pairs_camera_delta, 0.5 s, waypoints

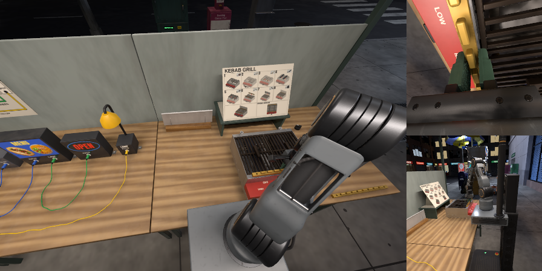R 387 160 703, 0 64 77, -14 -76 63, 16. Base. Head -8 50. Camera 802, 0 -64 -77

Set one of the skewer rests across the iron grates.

position x=+1 y=+2 z=+3 grip=-15 | base forward=+0 left=+0 turn_left=+0.0
